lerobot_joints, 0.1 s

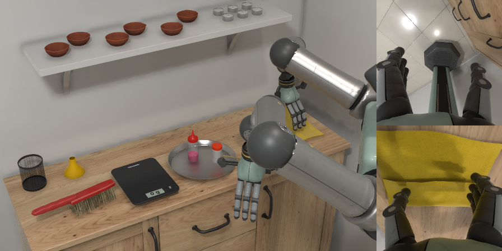R joints 114 5 106 99 66 25 22, 400 -579 841, -7 -2 -100, -79 60 5, 121, tips 0 -70 145, 23 68 147, 0 68 147, -23 67 147. L joints 131 23 -109 121 -69 31 -83, 416 70 939, 0 0 -100, 0 -100 0, 126, tips 0 76 145, 23 -74 147, 0 -74 147, -23 -74 147. Torso joints 586. Camera 207 1291 1929, 26 -82 -52, -96 -29 -2
{"right_j1.pos": 114.5, "right_j2.pos": 4.9, "right_j3.pos": 106.4, "right_j4.pos": 99.0, "right_j5.pos": 65.6, "right_j6.pos": 24.8, "right_j7.pos": 21.7, "right_grip.pos": 96, "right_thumb_x.pos": 0.0, "right_thumb_y.pos": -69.9, "right_thumb_z.pos": 144.7, "right_index_x.pos": 23.0, "right_index_y.pos": 67.8, "right_index_z.pos": 146.5, "right_middle_x.pos": 0.0, "right_middle_y.pos": 68.4, "right_middle_z.pos": 146.9, "right_ring_x.pos": -23.0, "right_ring_y.pos": 67.4, "right_ring_z.pos": 146.6, "left_j1.pos": 130.8, "left_j2.pos": 23.2, "left_j3.pos": -108.5, "left_j4.pos": 120.9, "left_j5.pos": -69.2, "left_j6.pos": 31.1, "left_j7.pos": -82.7, "left_grip.pos": 100, "left_thumb_x.pos": 0.0, "left_thumb_y.pos": 75.7, "left_thumb_z.pos": 144.9, "left_index_x.pos": 23.0, "left_index_y.pos": -74.1, "left_index_z.pos": 146.5, "left_middle_x.pos": 0.0, "left_middle_y.pos": -74.1, "left_middle_z.pos": 146.5, "left_ring_x.pos": -23.0, "left_ring_y.pos": -74.1, "left_ring_z.pos": 146.5, "t1.pos": 586.3}

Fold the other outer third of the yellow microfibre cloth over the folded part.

{"right_j1.pos": 114.2, "right_j2.pos": 5.8, "right_j3.pos": 105.6, "right_j4.pos": 99.0, "right_j5.pos": 66.0, "right_j6.pos": 24.6, "right_j7.pos": 19.0, "right_grip.pos": 96, "right_thumb_x.pos": 0.0, "right_thumb_y.pos": -70.2, "right_thumb_z.pos": 144.4, "right_index_x.pos": 23.0, "right_index_y.pos": 68.2, "right_index_z.pos": 146.4, "right_middle_x.pos": 0.0, "right_middle_y.pos": 68.3, "right_middle_z.pos": 147.0, "right_ring_x.pos": -23.0, "right_ring_y.pos": 67.8, "right_ring_z.pos": 146.4, "left_j1.pos": 130.8, "left_j2.pos": 23.2, "left_j3.pos": -108.5, "left_j4.pos": 120.9, "left_j5.pos": -69.2, "left_j6.pos": 31.1, "left_j7.pos": -82.7, "left_grip.pos": 100, "left_thumb_x.pos": 0.0, "left_thumb_y.pos": 75.8, "left_thumb_z.pos": 144.9, "left_index_x.pos": 23.0, "left_index_y.pos": -74.1, "left_index_z.pos": 146.5, "left_middle_x.pos": 0.0, "left_middle_y.pos": -74.1, "left_middle_z.pos": 146.5, "left_ring_x.pos": -23.0, "left_ring_y.pos": -74.1, "left_ring_z.pos": 146.5, "t1.pos": 586.3}
